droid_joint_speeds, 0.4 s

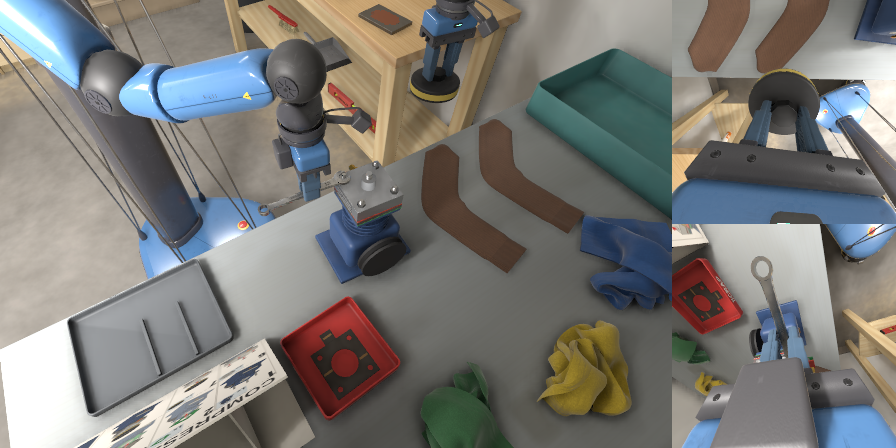R joints -13 35 77 0 -111 141, 618 -90 1076, 2 0 -100, -79 61 -1, 15. L joints 8 49 56 0 -105 135, 690 297 1107, 0 0 -100, -60 -80 0, 36. Torso joints 829. Base. Camera 878 -436 1589, -29 49 -82, 86 51 0

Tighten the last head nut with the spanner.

[0.00, 0.01, -0.02, -0.01, 0.00, 0.02, 1.00, 0.00, 0.00, -0.01, 0.00, 0.00, 0.00, 1.00, 0.000, 0.000, 0.000, 0.000]
